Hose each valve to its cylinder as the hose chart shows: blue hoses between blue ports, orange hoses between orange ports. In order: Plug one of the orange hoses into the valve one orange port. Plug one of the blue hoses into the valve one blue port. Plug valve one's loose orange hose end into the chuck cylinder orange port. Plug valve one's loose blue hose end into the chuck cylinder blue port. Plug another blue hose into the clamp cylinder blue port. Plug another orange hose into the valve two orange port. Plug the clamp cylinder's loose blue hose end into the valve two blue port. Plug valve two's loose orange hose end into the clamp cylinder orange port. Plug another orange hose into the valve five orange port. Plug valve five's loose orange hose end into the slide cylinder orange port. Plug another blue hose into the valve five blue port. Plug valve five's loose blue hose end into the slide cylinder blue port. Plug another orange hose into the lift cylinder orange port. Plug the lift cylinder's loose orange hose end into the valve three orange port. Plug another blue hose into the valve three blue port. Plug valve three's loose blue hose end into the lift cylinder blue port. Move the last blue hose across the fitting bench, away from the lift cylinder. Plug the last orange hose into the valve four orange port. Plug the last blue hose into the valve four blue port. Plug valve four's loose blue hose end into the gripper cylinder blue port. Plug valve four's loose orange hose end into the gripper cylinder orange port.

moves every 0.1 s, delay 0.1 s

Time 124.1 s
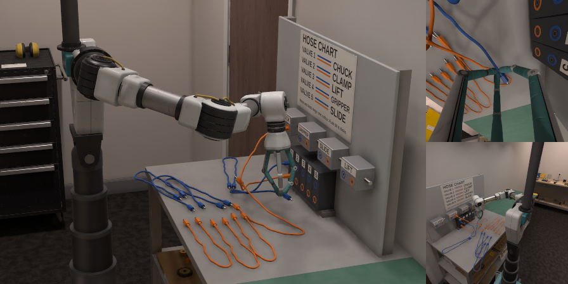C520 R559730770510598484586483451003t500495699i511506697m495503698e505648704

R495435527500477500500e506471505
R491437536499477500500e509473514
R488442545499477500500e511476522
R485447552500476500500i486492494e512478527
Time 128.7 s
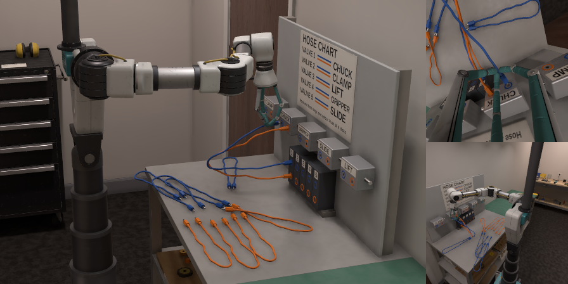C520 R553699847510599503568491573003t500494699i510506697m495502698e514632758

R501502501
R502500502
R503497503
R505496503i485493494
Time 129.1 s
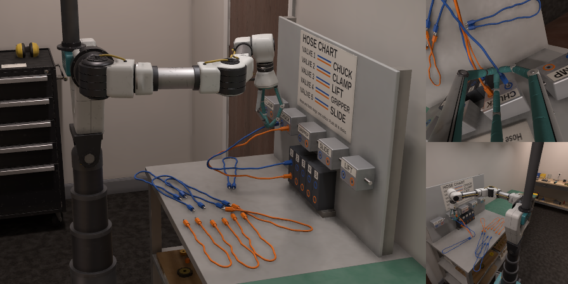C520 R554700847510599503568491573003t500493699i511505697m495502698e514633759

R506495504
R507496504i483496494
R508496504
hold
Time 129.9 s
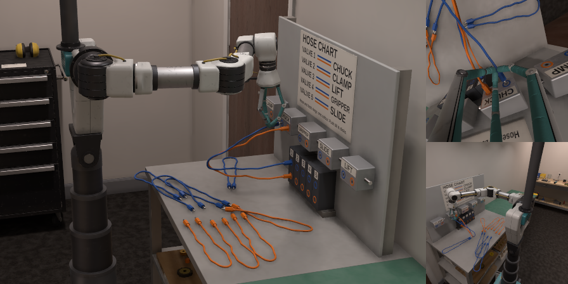C520 R556699848510600502568492573000t500492700i505502695m496501697e514632761

hold
Rm514501495
hold
hold
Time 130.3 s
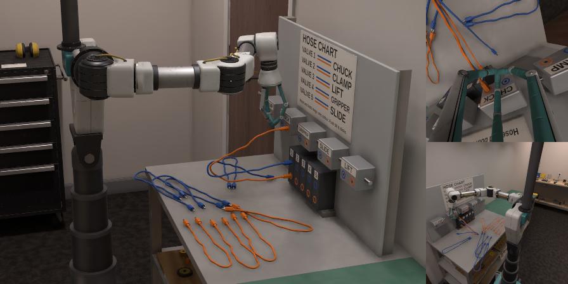C520 R557699848510599503568491572000t500495699i504504695m496504697e514632761

Rm513501495
Rm514502495
Rm514503495
R499499501
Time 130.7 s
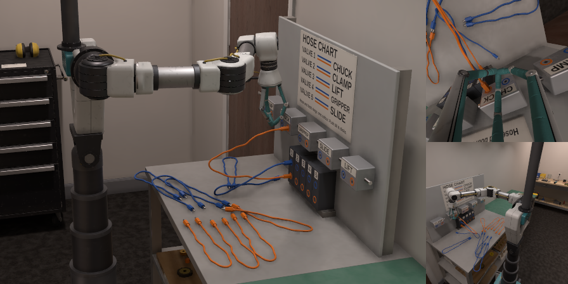C520 R557699848510599503568491572000t500495699i505503695m498506697e514632761

Rm510500495
Rm509500496
Rm510501495
Rm510501495
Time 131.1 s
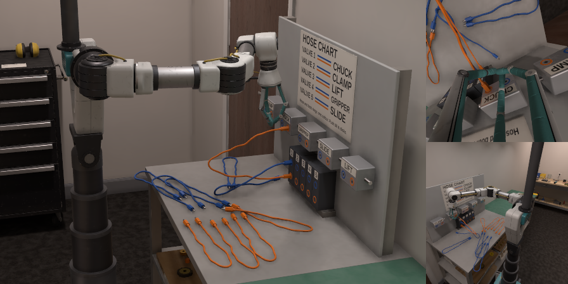C520 R557699848510599503568491572003t500494699i504501694m506513695e514632761

Rm508500496
Rt500499500i506506503m501508501
Ri513509505m496509504
Ri514508505m491508505
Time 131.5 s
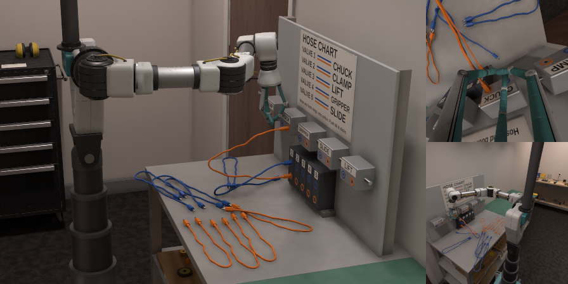C520 R557699848510599503568491572008t500494699i504502694m513516693e514632761

Ri513508503m485506506
Ri509506501m482504506
Rm482502505
Rm485502503
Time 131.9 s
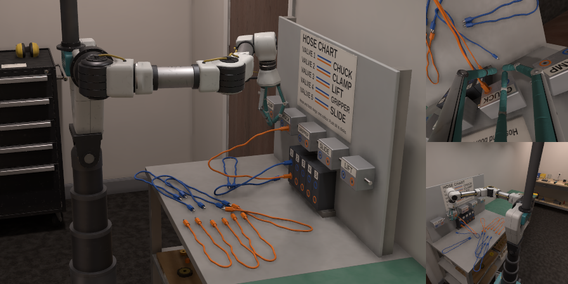C520 R556699849510599503568491573019t500493699i520512699m505518698e514632761

Ri501500500m491504501
Rm498508498
Rm503512497
Rm504512498
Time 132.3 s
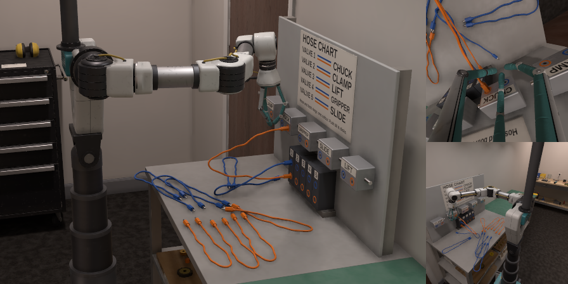C520 R556699849511599503568491573018t500493699i523513699m501514698e514632761

Rm503513500
Rm501514501
Rm501513502
R500500503m498512502e499497501
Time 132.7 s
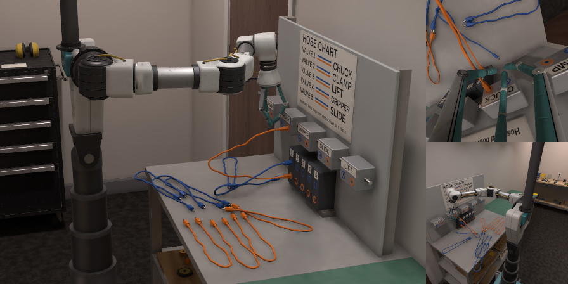C520 R556699848511599503569491572022t500493699i523513699m508517695e514632760

R496502503500499500500m495510503
R491505504500499499500m490508504
R483511504501498497500m487506504
R477518504501498495500m489499502
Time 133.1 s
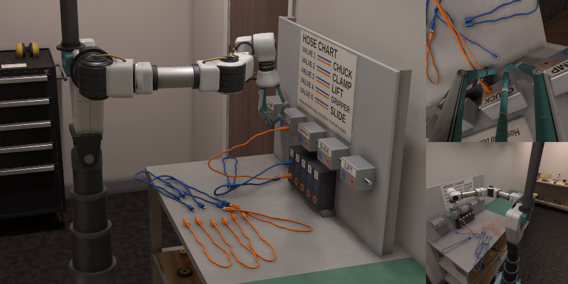C520 R555700848512599504568489572025t500493699i523513699m505523698e514632760

R473528505502498494500m496490499
R475537506502498493500m500485499
R481545506503498492500m501486499
R487549505503498492500m500490500e498527493
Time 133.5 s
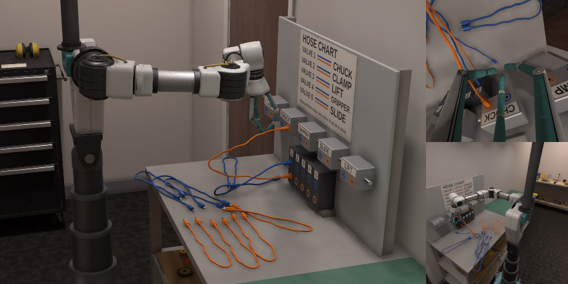C520 R548708850518598506566483574020t500493699i523513699m496515699e514637756

R495548502503498492500m499494500e498524493
R502545498503497492500m499496500e497525490
R509542494503497492500e497525487
R513538491503498492500e496525485
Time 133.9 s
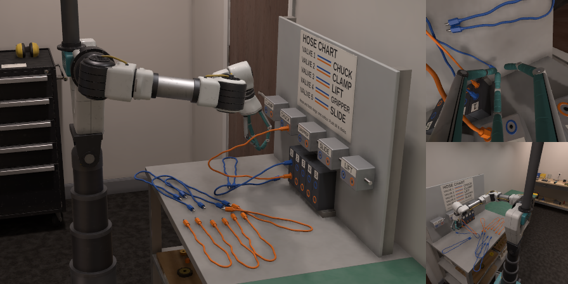C520 R547725851527596509562475575014t500493699i523513699m495505699e514646754

R514535489503498492500e496522484
R513531490503498493500e496519486
R510524492502498494500
R507516495502499496500
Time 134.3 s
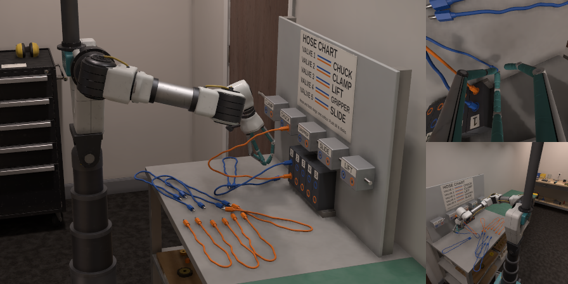C520 R552738848535593513557467575014t500493699i523513699m495504699e512654749

R504509497
hold
hold
hold
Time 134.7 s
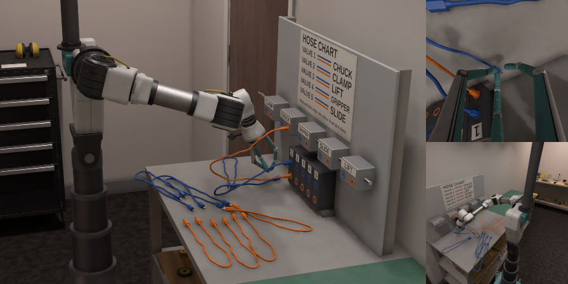C520 R555742846538591515556464575014t500493699i523513699m495504699e512656747

hold
hold
hold
R500502497500501499500
